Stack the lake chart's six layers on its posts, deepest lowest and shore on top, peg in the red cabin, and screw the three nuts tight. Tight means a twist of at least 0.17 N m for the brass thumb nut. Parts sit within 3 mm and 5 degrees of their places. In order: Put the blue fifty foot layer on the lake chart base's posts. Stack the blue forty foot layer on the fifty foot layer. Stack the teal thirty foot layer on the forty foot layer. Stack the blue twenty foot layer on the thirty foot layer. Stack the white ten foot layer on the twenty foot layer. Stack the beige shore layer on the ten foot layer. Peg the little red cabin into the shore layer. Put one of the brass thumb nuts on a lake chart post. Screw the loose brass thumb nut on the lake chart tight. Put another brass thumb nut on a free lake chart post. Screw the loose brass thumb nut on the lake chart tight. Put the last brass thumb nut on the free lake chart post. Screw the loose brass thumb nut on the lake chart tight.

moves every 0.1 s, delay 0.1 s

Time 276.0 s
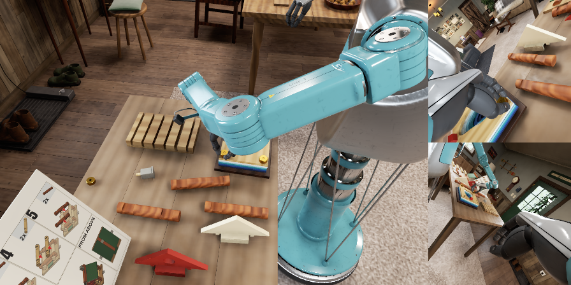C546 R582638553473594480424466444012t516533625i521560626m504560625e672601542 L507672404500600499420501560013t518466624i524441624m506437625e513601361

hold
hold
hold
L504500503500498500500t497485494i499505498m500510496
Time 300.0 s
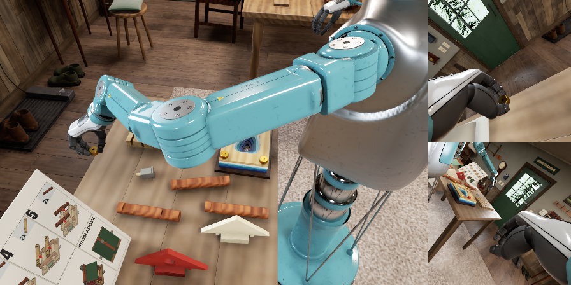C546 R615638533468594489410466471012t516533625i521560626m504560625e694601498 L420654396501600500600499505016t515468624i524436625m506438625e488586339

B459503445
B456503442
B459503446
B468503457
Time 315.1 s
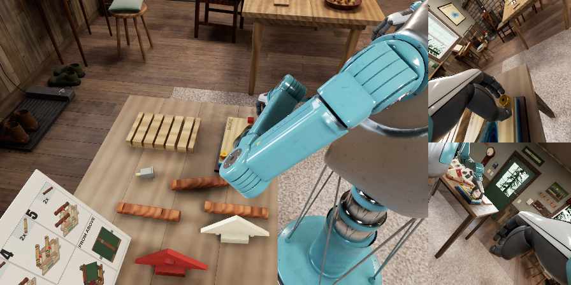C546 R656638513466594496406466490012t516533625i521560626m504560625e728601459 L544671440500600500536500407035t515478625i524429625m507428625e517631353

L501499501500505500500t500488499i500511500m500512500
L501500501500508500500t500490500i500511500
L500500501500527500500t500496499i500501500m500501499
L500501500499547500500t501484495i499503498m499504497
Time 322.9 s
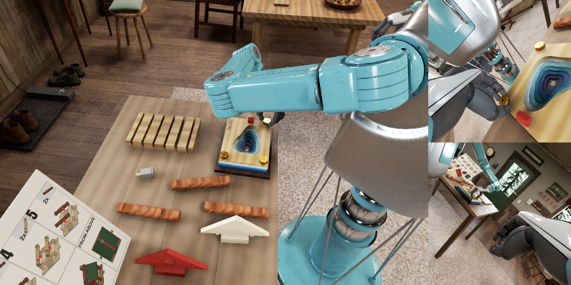C546 R656638513466594496406466490012t516533625i521560626m504560625e728601459 L545670441499600500406499534027t515474624i524432626m505433625e504608384

L500501499501448500500e486499453
L500500499500449500500
L500500499500449499500m500499500
L501501499501450499500e499506461
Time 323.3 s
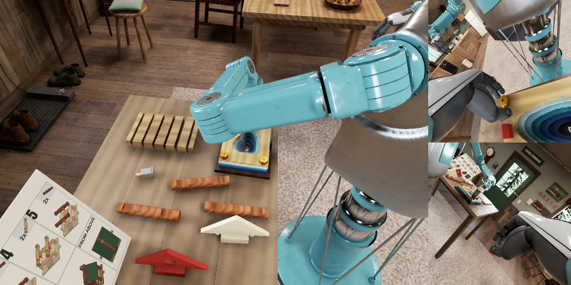C546 R656638513466594496406466490012t516533625i521560626m504560625e728601459 L545670440499600499409499458036t515479625i524428626m506429626e500608366

L502501499501450500500e511523462
L502500500501449500500e521535466
L500500500501448501500
L499500500501448501500
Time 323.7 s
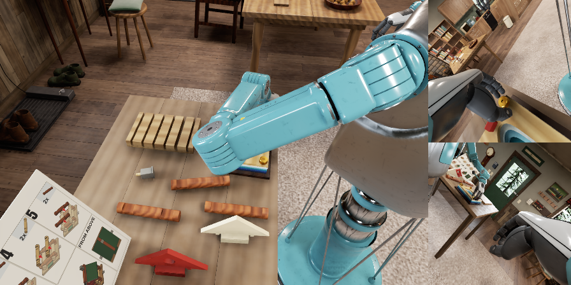C546 R656638513466594496406466490012t516533625i521560626m504560625e728601459 L545671440500600499472499404036t515479625i524428626m506428626e506619352

L500500501501447501500
L500500500501452501500
L500500500501471501500
L501500500500490501500
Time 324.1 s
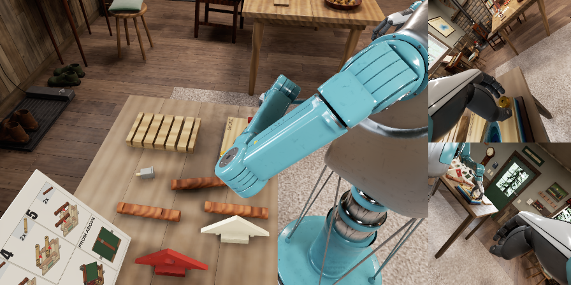C546 R656638513466594496406466490012t516533625i521560626m504560625e728601459 L545670440501600500532500405036t515479625i524428626m506428626e518632353

hold
L500500500
Lt500495500i500504500m500504500
L500501500500502500500t500489500i500510500m500509500
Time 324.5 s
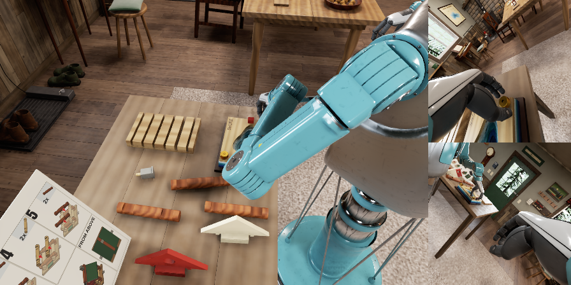C546 R656638513466594496406466490012t516533625i521560626m504560625e728601459 L545670440500600500536500407035t515478625i524428626m506428626e519632353

L500502500500504500500t500495500i500505500m500504500
L500501500500505501500t501487497i499507499m500506498
L500500500500510501500t500499500i500504500m500503500
L500500500499530500500t499500500i500506500m500505500
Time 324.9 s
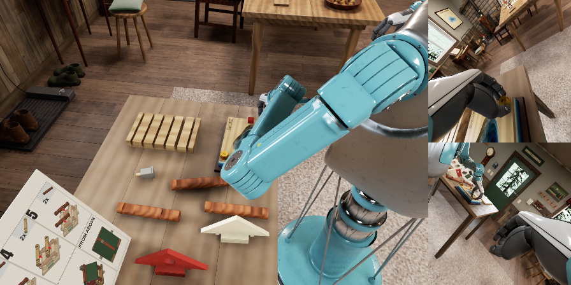C546 R656638513466594496406466490012t516533625i521560626m504560625e728601459 L545671440499600500527500404019t516470624i523436625m506436625e517631352

L500500500499548500500t500497499i500502499m500501500
L499500500500554499500t501480493i499507497m500507496
L499500500500553499500t503468486i498513494m499511493
L499499500500550499500t503466485i497515494m499513493
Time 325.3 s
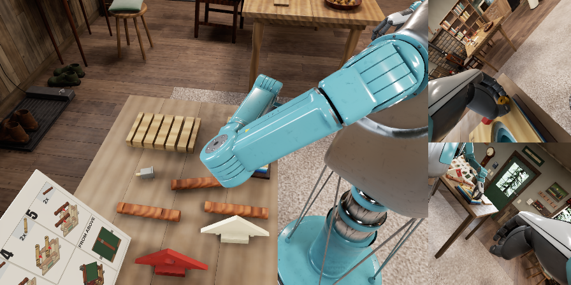C546 R656638513466594496406466490012t516533625i521560626m504560625e728601459 L545671440499600499447499415015t516468624i524438625m506437624e504616354

L499499501500548499500t503466484i497516494m499515493
L499499502500550499500t503466483i497517493
L499499502500555500500t503467484
L500499502500558500500t502468485
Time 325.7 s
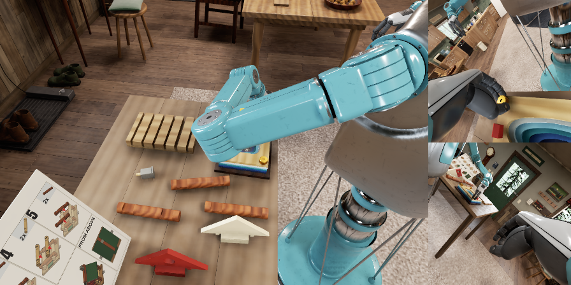C546 R656638513467594496406466490012t516533625i521560626m504560625e728601459 L545671440499600500406499466014t517467623i524438625m506437624e502612368

L500499502499560500500t502469486i497516494m500514494
L501499502499560500500t502471486i497515494e515493556
L501499502499560500500t501472488i497514495m500513495e517487554
L501499501499560500500i498514495
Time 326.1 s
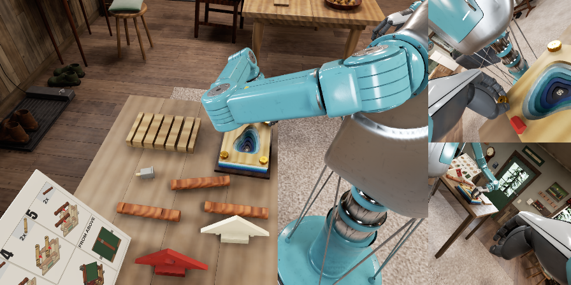C546 R656638513467594496406466490012t516533625i521560626m504560625e728601459 L545671440500600500414500551015t517467623i523438625m506437624e508609390

L502499501500560500500t501473489m500512495
L502499501500551500500i498514495e516487534
L501499500499529501500t500474489i498513495
Lt500475490
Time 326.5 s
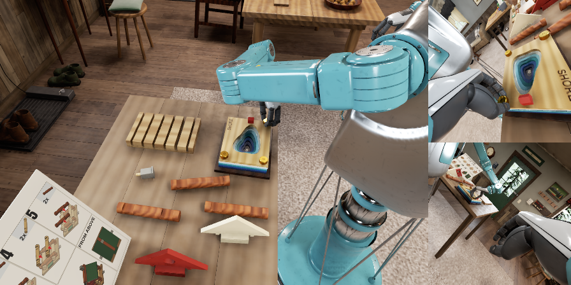C546 R656638513467594496406466490012t516533625i521560626m504560625e728601459 L545671440500600500466500594015t517467624i524438625m507437624e515605403

Li498512496m499511495
hold
hold
L502498500500497499500t500479492i498510497m500510496
L502498500500491499500t500491498i499504499m500504499
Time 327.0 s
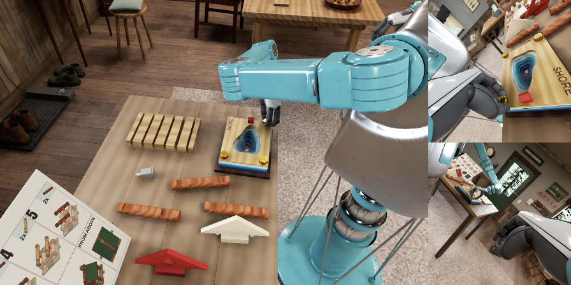C546 R656638513466594496406466490012t516533625i521560626m504560625e728601459 L545671440499600500466500594015t517467624i524438625m506437624e515605403

L502498499500475500500t500501500i500499500m501500500
L501498500500458500500m500499500
L501499500500449499500t500501500i500498500m500498500e481505466
L500500499500448500500t500501500i500498500m499498500
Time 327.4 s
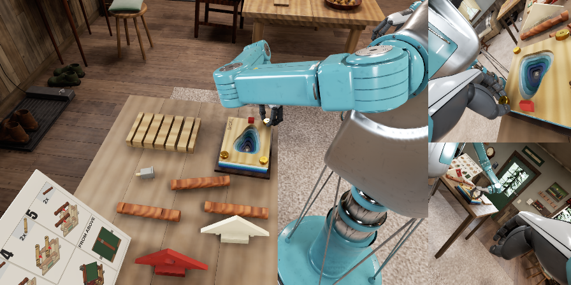C546 R656638513466594496406466490012t516533625i521560626m504560625e728601459 L545671440500600500428500570019t516470624i524436625m507435625e509607394

L499500499500448500500t501504500i500496500m500496500
L499501499500448500500t500508500i500492500m500493500
L499501499501448500500t500508499i500494500m500495500e485500453
L499500500501448500500t499505500i500496500
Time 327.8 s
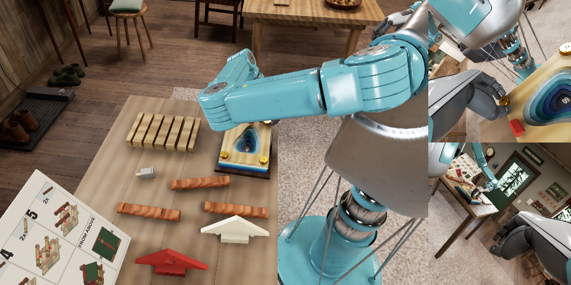C546 R656638513466594496406466490012t516533625i521560626m504560625e728601459 L545671440499600499400499499030t516476624i524431625m507430625e502608375

L500500499501449500500m500499500
L501501499501450499500e498504463
L502500499501450499500t500499500e509519463
L501500499500449500500e520534465
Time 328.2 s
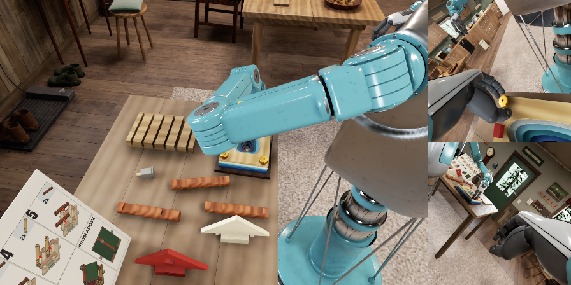C546 R656638513466594496406466490012t516533625i521560626m504560625e728601459 L546671440500600499435500424036t515479624i524428625m507428625e501611358

L499501499500448501500
L499501500501448501500
L500500501501448501500
L500500501501449501500
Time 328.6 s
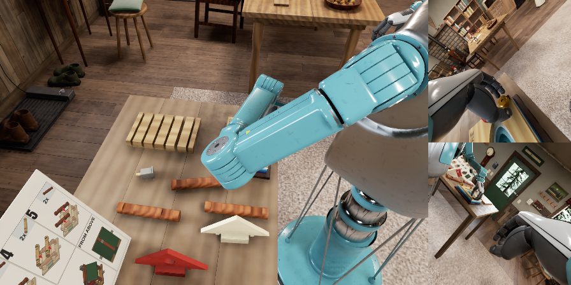C546 R656638513466594496406466490012t516533625i521560626m504560625e728601459 L545671440501600499497499400035t515479624i524428625m507428625e512626351

L500500501501466501500
L500500500500487501500
hold
hold
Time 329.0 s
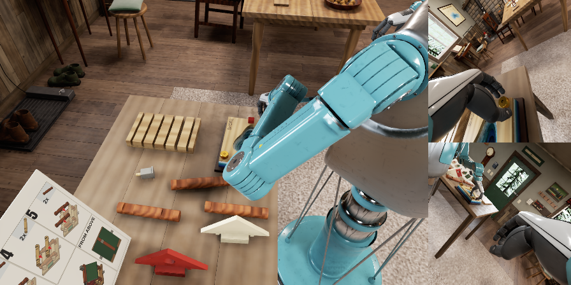C546 R656638513466594496406466490012t516533625i521560626m504560625e728601459 L545671440501600500536500407035t515479624i524428625m507428625e519633353

L500501500499502501500t500498500i500502500m500502500
L499501500499504502500t500493500i500508500m500507500
L499501500500505501500t500488500i500512500m500511500
L500500501500508500500m500510500
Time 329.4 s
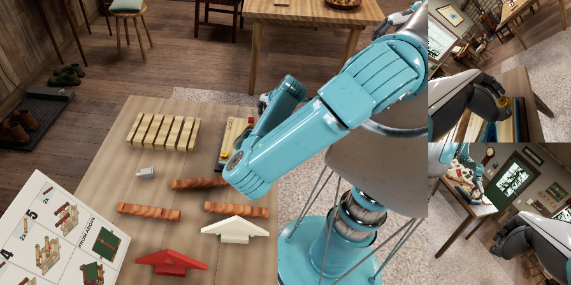C546 R656638513466594496406466490012t516533625i521560626m504560625e728601459 L545671440499600499532500405028t516475624i524433625m507432625e518632353

L500501500499527500500t500491498i499504499m500504499
L500501500499547500500t502479492i498508496m499507496
L499501499500553499500t504467485i497515494m499513493
L499500500500552499500t503468485i497516493
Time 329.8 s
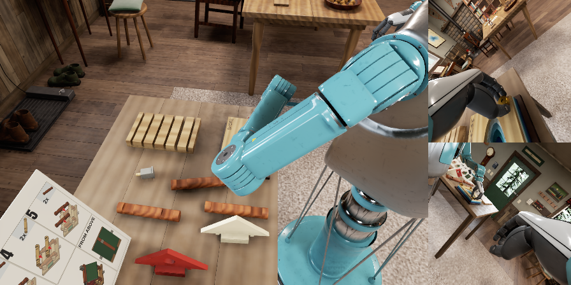C546 R656638513466594496406466490012t516533625i521560626m504560625e728601459 L545671440499600499485498401016t516469624i524437625m506438624e507621352

L499499501500550499500t503468485i497518493m500514493
L499499501500549499500t502468485
L499500501499550499500t501469485
L500500501499555500500t501470486i497517493
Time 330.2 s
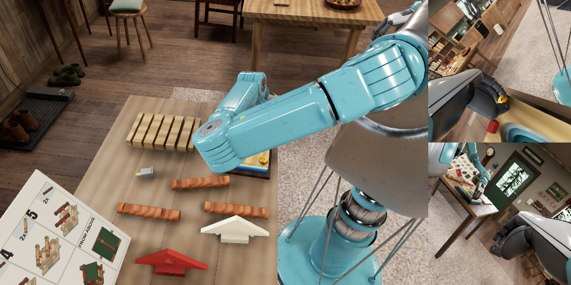C546 R656638513466594496406466490012t516533625i521560626m504560625e728601459 L545671440499600500422499438015t518467623i524437625m506438624e502613363

L500500500499559500500t500472487i497517494m499513494
L500500500499560500500
L500500500499560500500t500474488i497516494e514493555
L501500500499560500500e516487554
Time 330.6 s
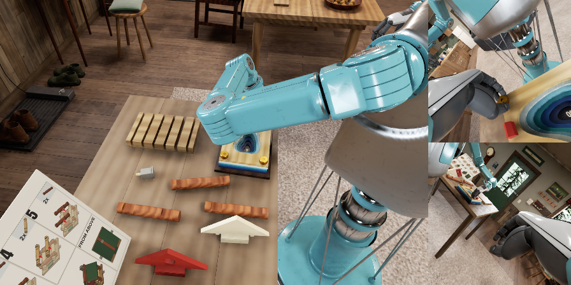C546 R656638513467594496406466490012t516533625i521560626m504560625e728601459 L545671440500600500404500529014t517467623i524437625m505438624e506611384

L501500500499560501500
L500500500499560501500
L500499500499552501500e518487535
L500499500499530501500
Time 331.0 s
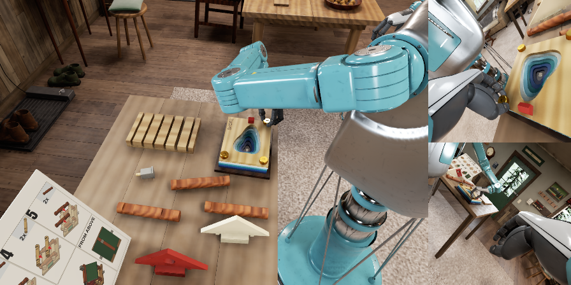C546 R656638513467594496406466490012t516533625i521560626m504560625e728601459 L545671441500600500459500591014t516467623i524437625m505438624e514606402

hold
Lt500474489
hold
L500499499t500483494i498510497m501508497
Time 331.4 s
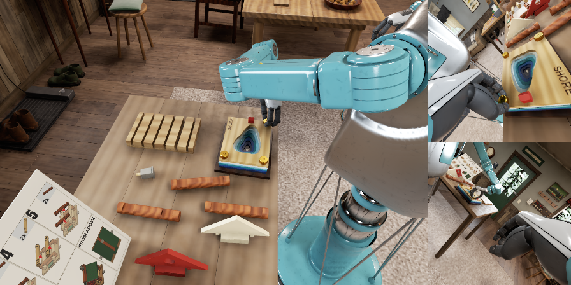C546 R656638513466594496406466490012t516533625i521560626m504560625e728601459 L545671441500600500467500594014t516467623i524437625m505438624e515605403

L500499498500497500500t500496499i500502499m500502499
L500498498500489500500t501501500i500499500m500499500
L500499499500471500500t501501500i500498500m500498500
L500499499501455500500t501501499i500497500m500498500
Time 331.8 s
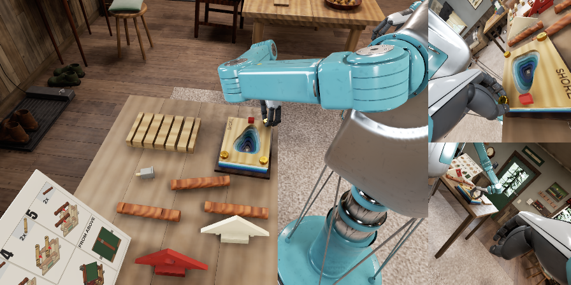C546 R656638513466594496406466490012t516533625i521560626m504560625e728601459 L545671440499600500448500585019t515470624i524436625m505437624e513606400

L500500499501448500500t501501499i500497500m500497500e479505464
L500500499500447500500t501507500i500493500m500493500
L500500500500447499500t500508501m501492501
L500500500501447499500t500506501m501495500
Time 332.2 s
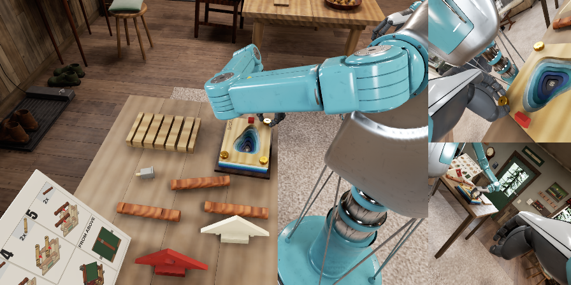C546 R656638513466594496406466490012t516533625i521560626m504560625e728601459 L545671440499600499406499534027t516474623i524431625m505432624e505609384

L500500500501447500500m501498501e486500453
L500499500501447500500m501500500
L500499500501447499500
L501500500502448499500e500507460
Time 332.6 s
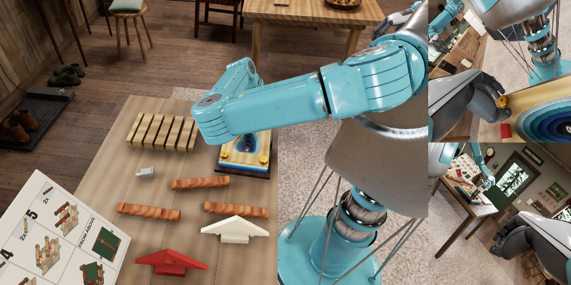C546 R656638513466594496407466490012t516533625i521560626m504560625e728601459 L545671440498600499409498458035t515478624i524428625m506428625e500608365

L502500500502448499500e513525461
L501499500501448500500e523536466
L500499500501447500500
L500499501501447500500
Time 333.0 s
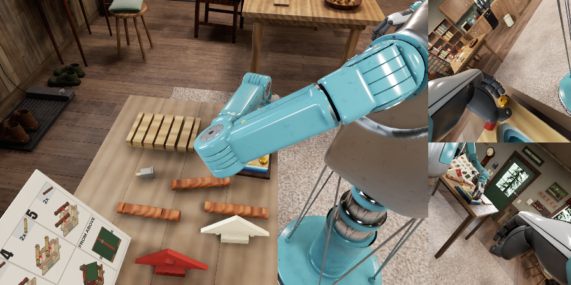C546 R656638513466594496406466490012t516533625i521560626m504560625e728601459 L545671440499600498464498407035t515478624i524428625m506428625e508621352

L500500501502447501500
L500499501502453501500
L500498500501472501500
hold
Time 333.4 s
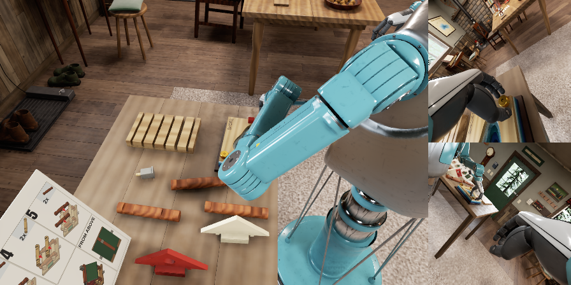C546 R656638513466594496406466490012t516533625i521560626m504560625e728601459 L545671440500600500533500406035t516478624i524428625m506428625e520633352

hold
hold
L501501501500502500500t500497500i500502500m500503500
L501502501500504499500t500491500i500508500m500509500
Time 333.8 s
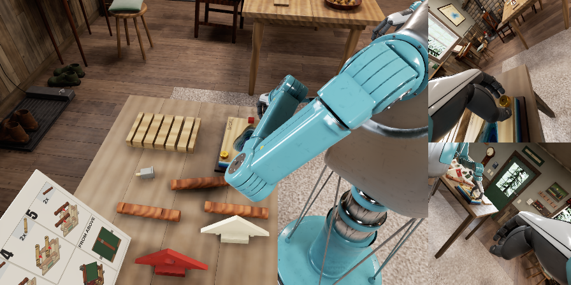C546 R656638513466594496406466490012t516533625i521560626m504560625e728601459 L545671440499600500536500407035t516478624i524428625m506428625e520633352

L500501501500504499500t500489500i500510500m500511500
L500500501500508500500t499490500i500510500m500507500
L501500500500528500500t500493498i499502499m500503498
L501501500500548500500t502479492i498507497m499508495
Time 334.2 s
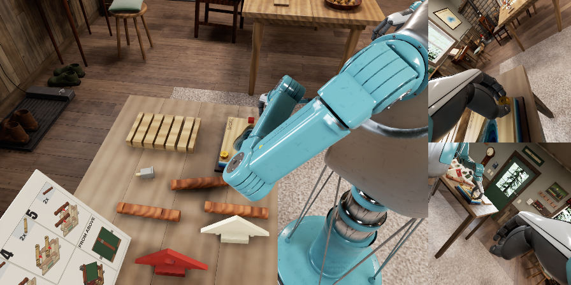C546 R656638513466594496406466490012t516533625i521560626m504560625e728601459 L545671440500600499523500403018t515470625i524438625m506437626e515629351

L499501500500553499500t504467485i497512495m499516492
L498500500500551499500t503467484i498513495m499516492
L499499501501549499500t502467484i498515494m500518492e478471521
L499499502500549499500i498516494
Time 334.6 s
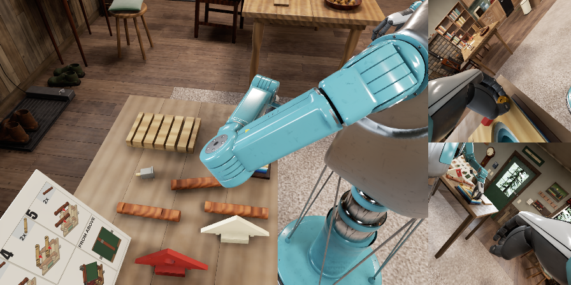C546 R656638513466594496406466490012t516533625i521560626m504560625e728601459 L545672440499600499449499414014t518466623i523438624m505437624e503615356

L499499502500551500500t500467484
L500500501500555500500t500468485i498515495m498518492
L500500501500558500500
L500500502499560499500t499470486i498513495m498517492
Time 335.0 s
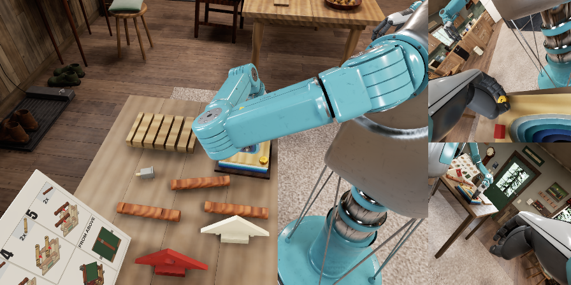C546 R656638513467594496406466490012t516533625i521560626m504560625e728601459 L545671440499600500403499475014t519467623i524438624m507437624e503612372

L501500502499560500500t498471487m499516493
L501500501500560500500t498472488i498512496m500515494e517489554
L501500501500560500500t497473488
L502500501500560501500i498511496m500514494
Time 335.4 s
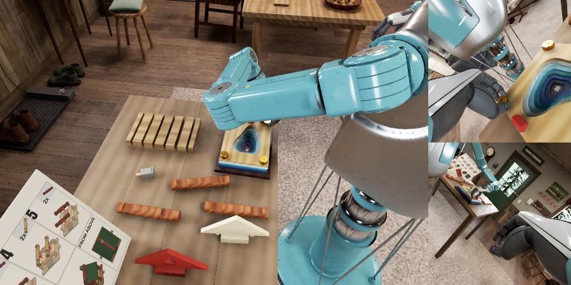C546 R656638513467594496406466490012t516533625i521560626m504560625e728601459 L545671440501600501419500559014t518467623i524438624m506438625e510609394

L502500501499553501500t497474489i498511496e518487536
L502500501499531501500t497475490i498510497
Lm500514494
Lt496476490
